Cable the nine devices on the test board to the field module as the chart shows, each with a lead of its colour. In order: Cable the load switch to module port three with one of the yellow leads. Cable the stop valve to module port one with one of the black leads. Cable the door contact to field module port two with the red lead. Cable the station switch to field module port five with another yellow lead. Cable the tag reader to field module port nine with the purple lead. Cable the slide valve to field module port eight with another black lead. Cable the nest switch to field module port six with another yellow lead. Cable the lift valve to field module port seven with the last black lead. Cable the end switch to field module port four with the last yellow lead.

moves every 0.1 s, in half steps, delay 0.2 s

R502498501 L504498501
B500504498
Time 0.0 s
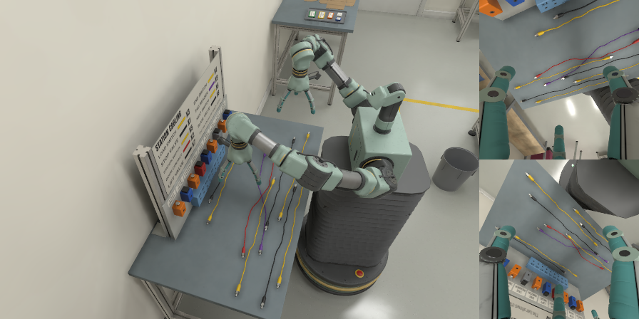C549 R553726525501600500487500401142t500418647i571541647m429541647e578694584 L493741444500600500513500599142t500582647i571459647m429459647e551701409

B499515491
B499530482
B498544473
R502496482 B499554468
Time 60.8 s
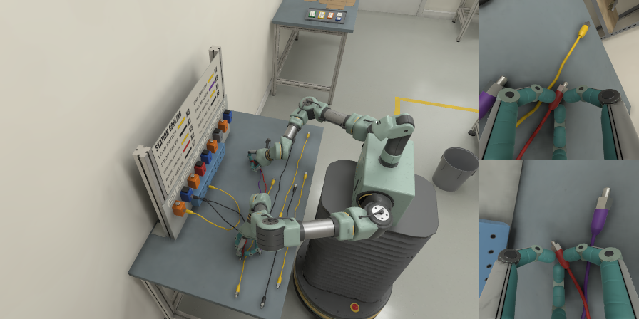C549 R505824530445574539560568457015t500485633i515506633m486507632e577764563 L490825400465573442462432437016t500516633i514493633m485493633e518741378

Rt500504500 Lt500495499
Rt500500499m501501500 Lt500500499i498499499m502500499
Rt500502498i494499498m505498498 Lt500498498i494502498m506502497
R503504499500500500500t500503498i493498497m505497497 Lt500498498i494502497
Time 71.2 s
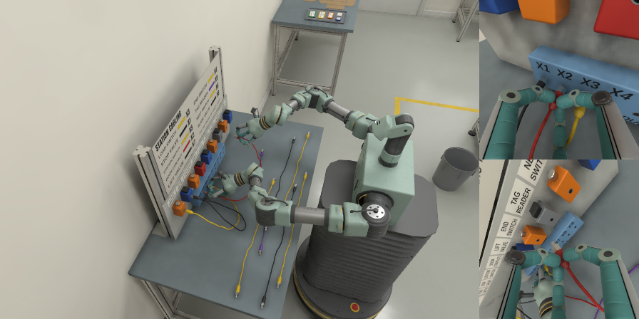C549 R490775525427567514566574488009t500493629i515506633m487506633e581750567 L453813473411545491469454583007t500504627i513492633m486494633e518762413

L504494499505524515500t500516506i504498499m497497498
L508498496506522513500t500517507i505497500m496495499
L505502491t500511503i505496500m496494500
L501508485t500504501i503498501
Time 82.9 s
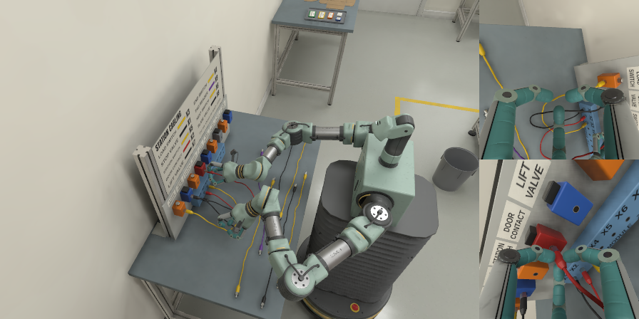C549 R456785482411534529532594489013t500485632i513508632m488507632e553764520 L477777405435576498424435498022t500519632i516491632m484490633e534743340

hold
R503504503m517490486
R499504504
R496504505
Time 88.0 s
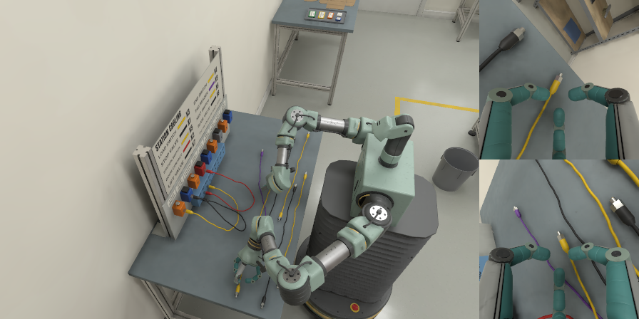C549 R530816491500575566502566425032t500476632i521512633m479512632e551735509 L489817369462573443459432439032t500524632i521488633m479488633e534750340

hold
hold
hold
hold
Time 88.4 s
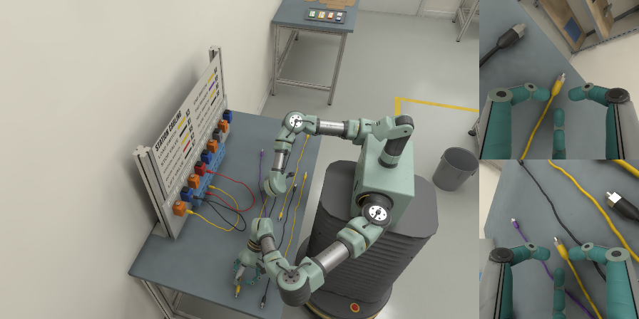C549 R530818492505573568494568427032t500476632i521512633m479512632e551737507 L489819369462573443459432439032t500524632i521488633m479488633e534751340

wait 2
R500506511 L495502490500496500500
R502514520 L488510479500492500500
R500524525 L483522471500488500500
R500530525 L482530472500488500500
R500528517 L488530481
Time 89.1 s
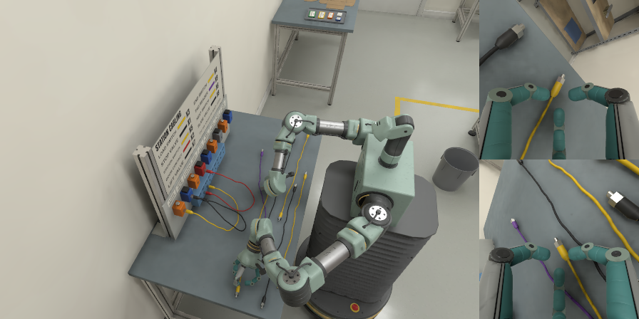C549 R530820494505573568495568427032t500476632i521512633m479512632e551739509 L488820367464573442460432438032t500524632i521488633m479488633e534752340

R502522511 L495524490
R502512505 L499512496
L503506499
Li500499501
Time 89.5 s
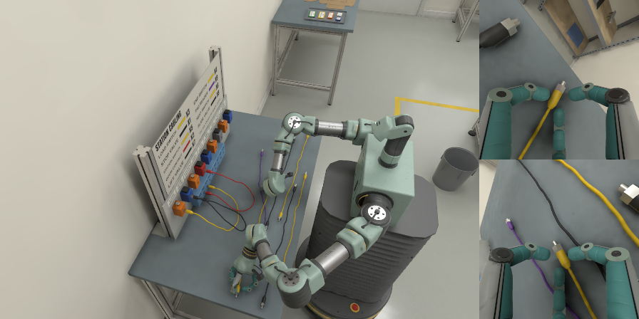C549 R530823496505573568495568427031t500476632i520511632m479512632e550742510 L486825363466573441463432437032t500524632i521489632m479489633e534754340

Rt500505501i498500502m503499501 Lt500495501i497501501m504501500
Rt500506500i497500501m504499500 Li496501501m505501500
Rm504499501 Lt500495500m505501500
Rt500504500i496500501m505499501 L503502499t500496499i495501500m505501500
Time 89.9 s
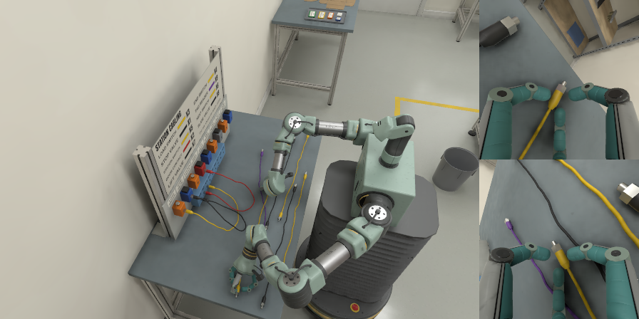C549 R530824496505574567495567426030t500477632i520510631m479511632e550742510 L486825363466574441463432436030t500523632i521490632m479490632e534755340

Rt500503500i496500501m504499501 Lt500496499i495501500m505501500
Rt500503500i496500501m505499500 Lt500497500i495500500
Rt500504500i495500501m505498500 Lt500497500i495501500m504501500
Rt500504500i495500501m505499500 Lt500497500i500498500m500498500
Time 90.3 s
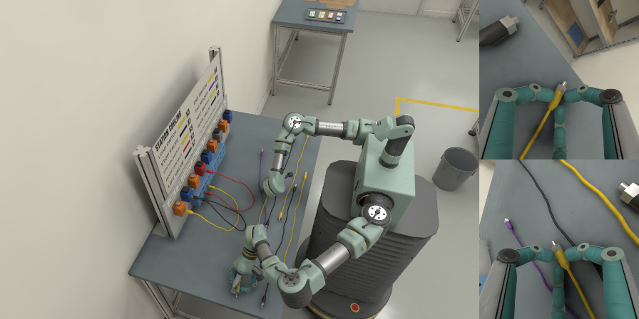C549 R530824496505574567495568426018t500484633i516507632m484508633e550742510 L486825363467574441463432436017t500516632i516493632m485493632e534755340

Rt500504500i499502500m501501500 Lt500496500i500498500m500498500
Rt500504500i500503500 Lt500496500
Rt500504500 Lt500496500
Rt500501499i496501499m504499498 Lt500496500
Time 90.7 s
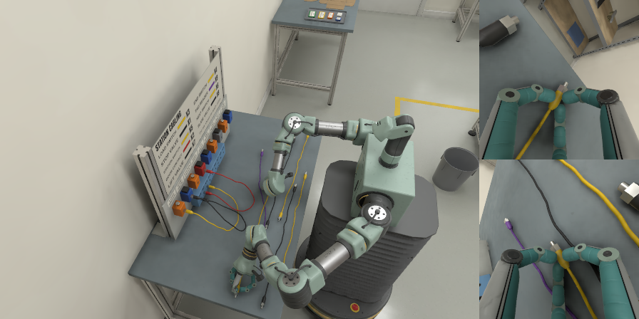C549 R530824496505574567495568427012t500488633i515505633m486506633e550742510 L486825363466574441463432436014t500513632i515494632m486493632e534755340

Rt500502497i493499497m507497496 Lt500500499i497500499m502500499
Rt500502498i493498497 Lt500498498i494502497m505502497
Rm507497496
Rt500503499i492498496m508497496 Li494502497m506502498
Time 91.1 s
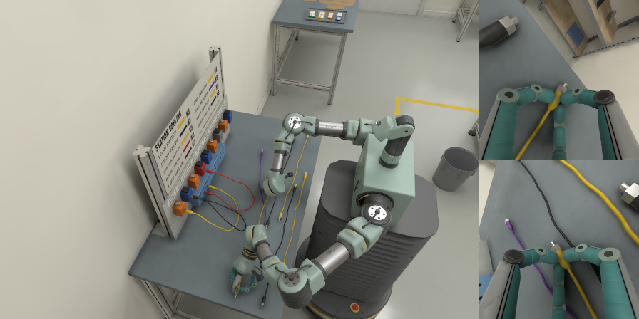C549 R530824496505574568495568427011t500490632i515506632m486506633e550742510 L486825363466573441463432437013t500510633i515493632m486492632e534755340

Ri491498495m509497495 Lt500497499i493502496m507502497
Rt500504498i490498495 Li492502495
Ri490497494m510496493 Lt500497498i491503495m508503495
Lt500496498i490503494m509503495
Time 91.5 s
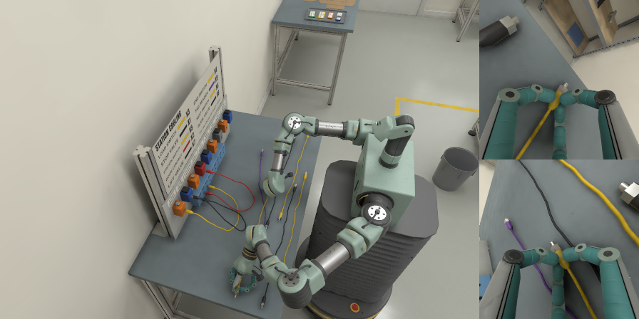C549 R530824496505574568495568427010t500491631i515506632m487506633e550742510 L486825363466573441463432436011t500510631i515494632m486494632e534755340

Rt500504498i489497494m511496493 Lm510503494
R501494503 L504490501
R500480500 L505470504
R501458496501494503500 L506440508499506502500i489504492
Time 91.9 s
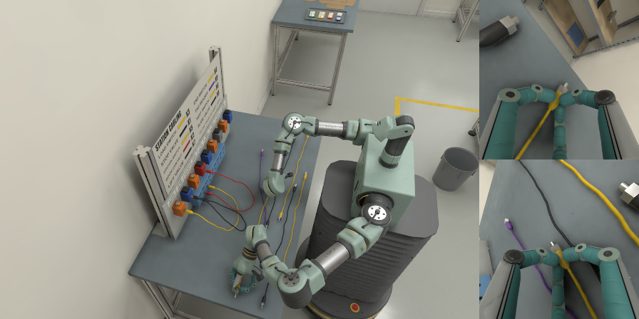C549 R530824496505574568495568427010t500492630i515506633m487506633e550742510 L486825363466573441463432437011t500509630i514494633m486494632e534755340

R503434492501484503500 L506408513499516504500m510504493
R501416490501472503500e509442503 L508388520499528504500t500499500
R498410489502462501500e512442508 L509378529498538506500
R485410488504456501500e514448515 L505382544498544506500
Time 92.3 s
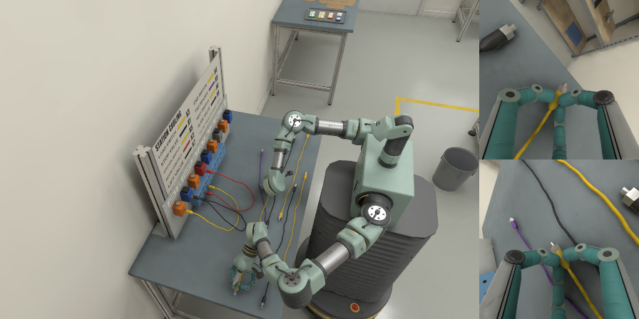C549 R529820496503573568496568427009t500493629i515506633m487506633e551738510 L486819364465573442462432438010t500508630i515494633m486493632e535751339

R475412487504454501500e514454515 L504394561496546505500i488504492m511503493
R462416487503454503500 L497412580496548505500
R453422488503454503500 L491430597496548505500t500499501
R445430489503454503500 L487444610498548506500
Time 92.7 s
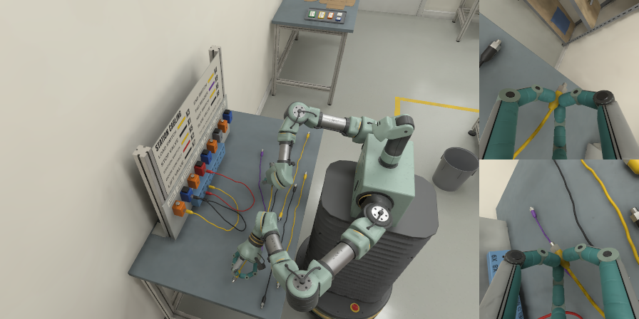C549 R527805494487572568512569429009t500493629i515506633m487506633e553728512 L486800370450571451451430448010t500508630i515494633m486494632e539744335

R438440491504454501500 L488456619498546506500i488503492
R431446492502456501500 L489464621498546506500
R426454493501454503500 L489470621498548506500
R421460495501454503500e496564547 L487474621499548504500m511502493
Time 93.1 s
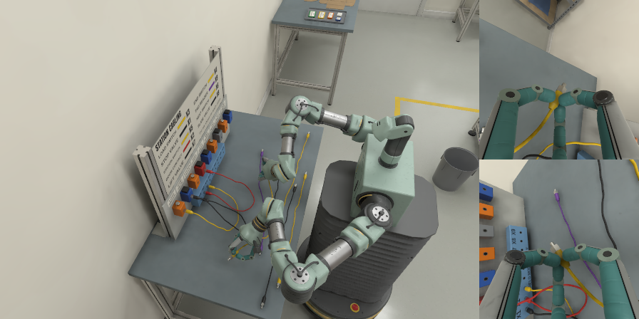C549 R518794491470571563529570435008t500493629i515506633m487506633e555724516 L483790387437569465441428464010t500508631i514494633m486494632e535741340

R418468497503454503500 L486476618501548504500
R417478500503454503500 L486476618500548506500
R416490504503454503500 L486474616500548506500
R416506509502454505500i488496493 L486472618498548506500t500500501
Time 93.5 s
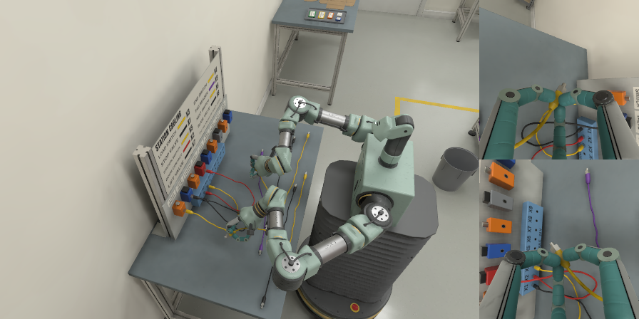C549 R504787490454571554544571445008t500493629i515506633m487506633e555732523 L480786407428567482435426481010t500508631i515493633m487493632e529741348

R421524514502454505500 L484470617498548506500
R430540518502454505500 L483470619500548506500
R438550520503452503500 L480470616500548506500m511502492
R442556520501452503500 L476472617500548506500
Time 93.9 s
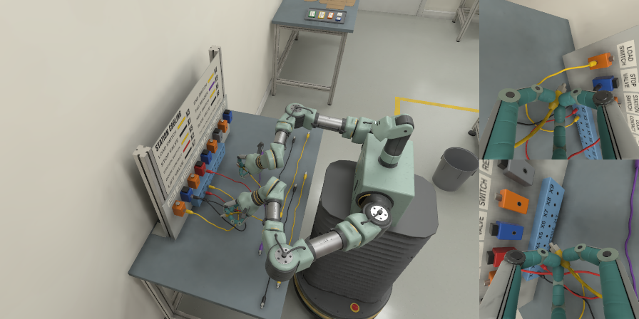C549 R488788490440569540557572460008t500493629i515506634m487506633e555752531 L477782429424565503435424501010t500508632i514493633m487493632e524743358

R443560522501452504500 L468478614498548506500
R443564522501456504500 L454490607500546506500
R443566522501460504500 L436504596500540506500
R446562519501470503500 L424518577501530504500
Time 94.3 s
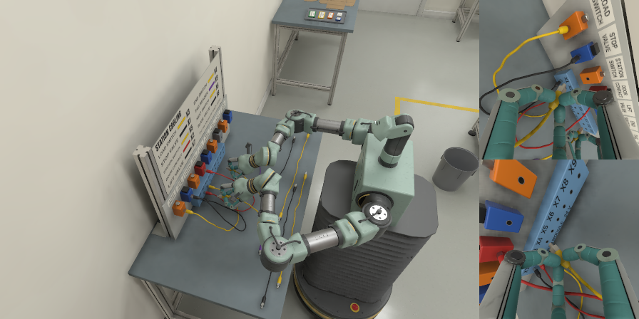C549 R478798493431568525564573477008t500494629i514506634m487506633e559763538 L472778448426563523440422519010t500508632i515494633m487493632e521745366

R451558519 L418526558m511502493
R461548514 L427528538i487502491
R471534511 L445524523
R483520507 L466514511
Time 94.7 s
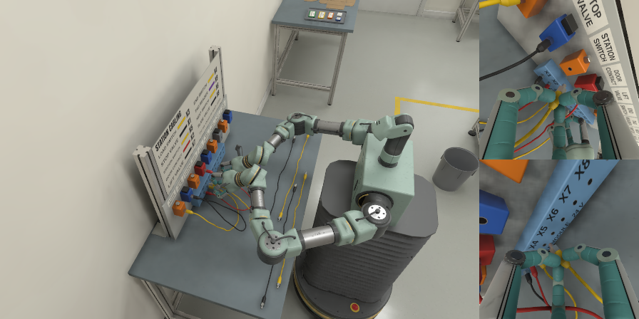C549 R469808497428568514566574488008t500494629i514506634m487506633e561769539 L460781461429562534445421528010t500508632i515493633m487493632e518751373

hold
hold
L502498501
hold
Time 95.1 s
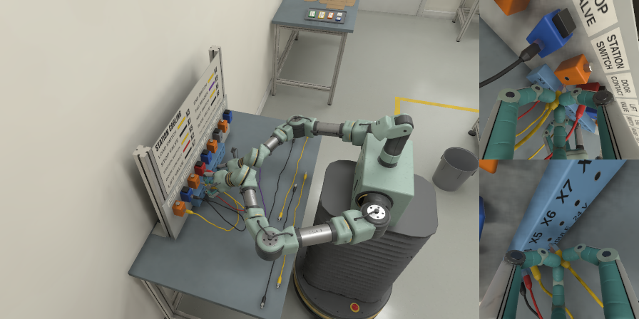C549 R465812498427567514566574488008t500494629i514506634m487506633e561770537 L454784463429562534445421528010t500508632i514493633m487493632e518752376

hold
Lt500501500
hold
hold
hold
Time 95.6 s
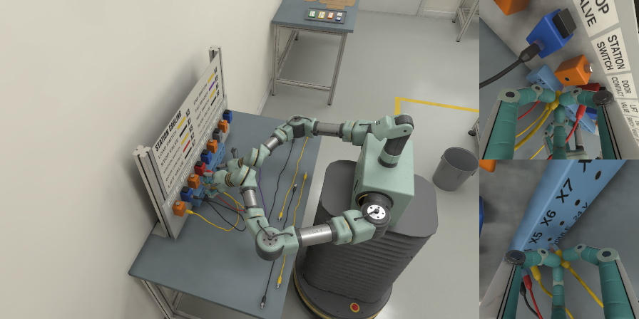C549 R465812498427567514566574488008t500494629i514506634m487506633e561770537 L454784463429561534445421528010t500509632i514493632m487493632e518752376

hold
hold
R499496502499504497500 L499498502500498500500
R495498502496508492500 L495500502500496500500
R492496504497512490500 L493500502
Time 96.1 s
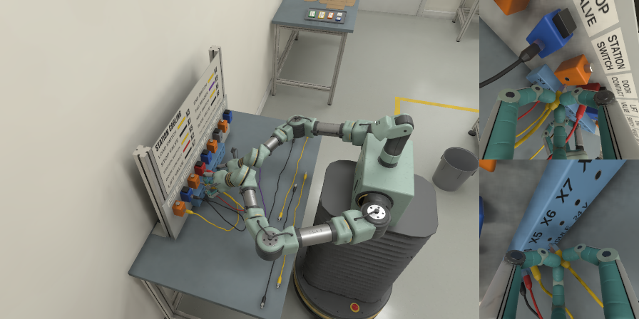C549 R465812498427567514566574488008t500494629i514506634m487506633e561770537 L454784463429561534445421528011t500509632i514493632m487493632e518752376

R495496502495512490500 L493498502500496500500
R497496503 L496496501500496500500
R497498501 L495496502
R497498503501502498500 Lm512502493
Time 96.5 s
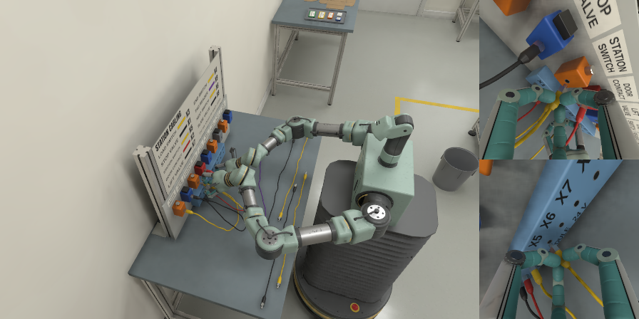C549 R464812498432571516569570482008t500494629i514506634m487506633e559769534 L452784464428562533444421527011t500509632i514493632m487493632e518753377

R497498503 L497496503
R496498505 L497496503
R495496502501500503500 L494496504
R495496502502500511500 L494494504
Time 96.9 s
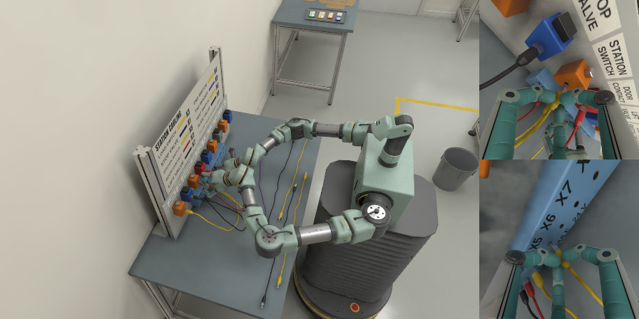C549 R463812498433572517569569481008t500494629i514506634m487506633e558769533 L451784464428562532444421526011t500509632i514493632m487493632e517753378

R495496502505500521500 L494494504
Rt500502500m512495493
R499496504504500514500i489495492 L497496503
R499496504m512495492 Lt500495497i491504495m509504495
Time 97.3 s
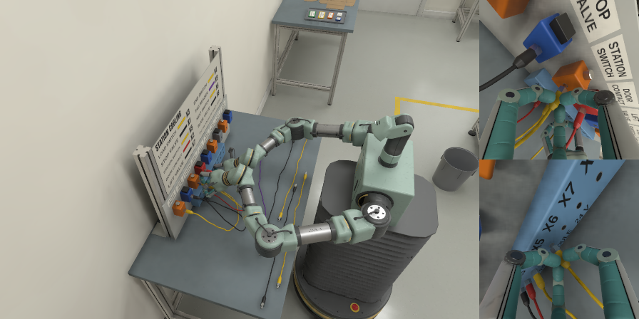C549 R462812498429568518565574482008t500494629i514506634m487506633e559770533 L450784464428562532444421526011t500509632i514493632m487493632e517752379

hold
hold
Lt500497498i490505494m509505494
R499496504502502505500t500505497i484491487m517492487 L499496502502498505500t500494496i485508489m514508489
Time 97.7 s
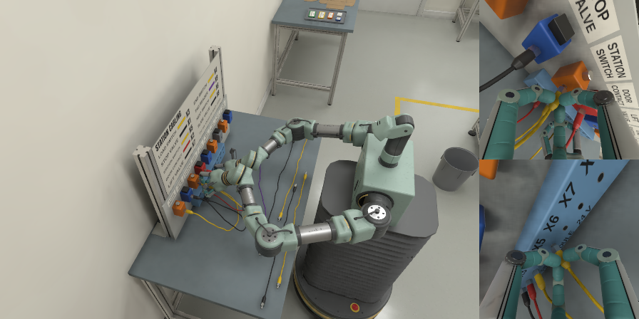C549 R462812499426565519562576483008t500494629i514507634m487506634e559771534 L450784464428562532444421526010t500508631i514493632m487493632e517752379

R499494504504502514500t500510493i479488481m522489480 L499496504504496512500t500490493i480511483m520511483
R497494503507504524500i478488480m523489480 L497496503507492522500t500490493i479512482m521510482
R497494503509504529500m523489479 L497496503510492527500
R499492504509506529500t500504498i488493491m513493491 L497496501511490527500t500496498i489507492m512506492
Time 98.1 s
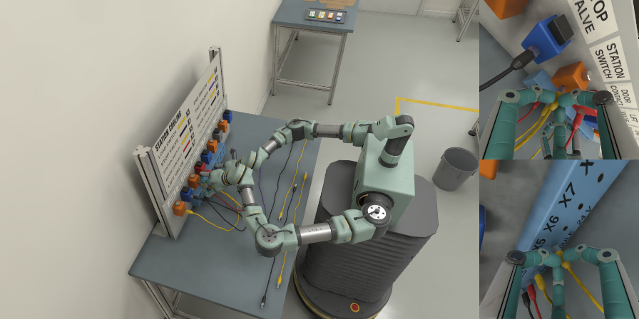C549 R462812499425563520561578483007t500495629i514507634m487506634e559772534 L450784464427560532445420525009t500507630i514492632m486493632e517753379

R501492504509506529500t500498502i500499500m500499500 L500496500510490527500t500501501i500501500m500501500
R503492503509506529500t500496503i501500500m499500500 L503496499510490527500t500503502i501500500m499500500
R506496502509506529500t500494502i503501499m498501499 L504498499510490527500t500505501i502499500m497499500
R509502499508504526500t500494501i504502500m497502499 L508504501509492522500t500506501i504498500m497498500
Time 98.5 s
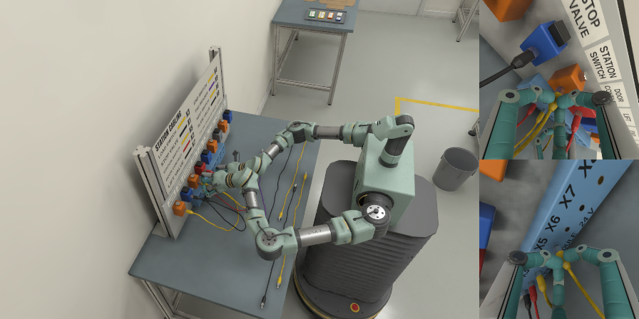C549 R462811499417549525547587485007t500497627i514507634m486506634e561777534 L449783464417546531457411517009t500505629i514492633m486493633e518759378

R510510497506502519500t500489502i506504500m494504499 L511510500t500510501i505496500m495497500
R506516500504502512500t500490502i502502499m496503499 L511514500504498508500t500510502i504497500m498498500
R503520503502502507500t500491503m498502500 L507516498i501499500
R501516503t500503502i494497499m506498499 L503514499t500496502i496503500m505501500
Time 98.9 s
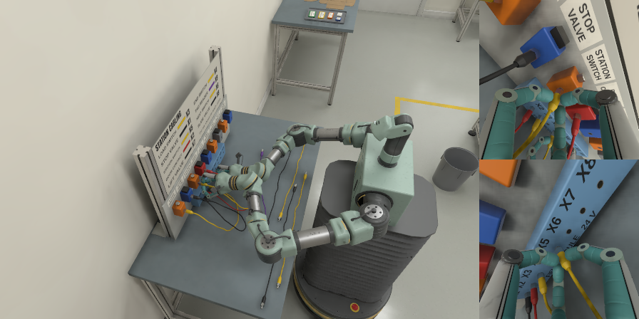C549 R462811499412538528536593488017t500489629i518509634m483508633e562781533 L449783464411536529466407512018t500512630i517491633m482492633e518764378

R501510503501500503500t500504502i495498500m505498500 L500508500t500495501i496503500m505502500
R499502502i495498500m505498500 L499502502i496503500m505502500
Rt500498500i495498500m505497500 Lt500501500i495502500m505503500
Ri495497500m505497500 L499500502i495502500m505503500
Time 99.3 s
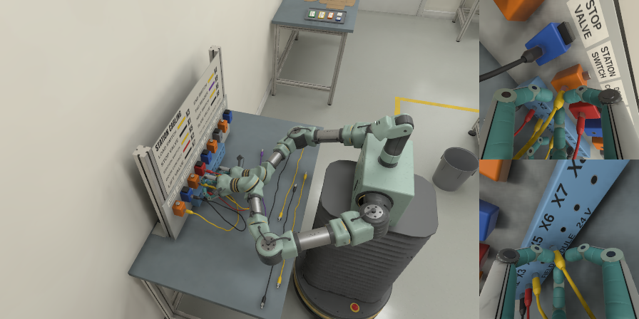C549 R462814499411534529532594489016t500485633i515508633m485508633e563784532 L450786464411534529468406511017t500514633i516491633m485492633e519766378

R499500504t500500499i499499499m501499499 L499500502i495502500m500500499
Rt500508496i493496494m507496494 Lt500496498i496502497m504502497
Rt500514492i486492487m514492487 L499498502t500490494i489506490m512506490
Rt500517489i481489483m519489483 L499498502t500485490i483510484m519510484
